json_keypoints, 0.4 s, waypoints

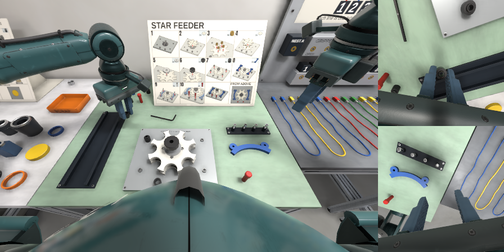R 373 -289 162, 1 1 -100, 58 -82 0, 49. L 435 210 66, -1 14 -99, -84 53 9, 18. Base. Head 0 49. Camera 107 0 372, 66 0 -75, 0 -100 0
{"right": {"points": [371.3, -289.8, 281.6, 353.0, -260.6, 161.6, 392.8, -317.1, 161.6]}, "left": {"points": [436.3, 192.6, 184.3, 418.6, 219.8, 67.2, 450.7, 199.7, 63.9]}, "base": [0.0, 0.0, 0.000], "head": [0.001, 0.850]}

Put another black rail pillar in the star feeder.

{"right": {"points": [371.4, -289.8, 281.3, 353.1, -260.6, 161.3, 392.9, -317.1, 161.4]}, "left": {"points": [386.5, 164.0, 188.5, 369.8, 195.7, 73.0, 381.7, 168.7, 67.8]}, "base": [-0.1, -0.2, 0.000], "head": [-0.001, 0.848]}
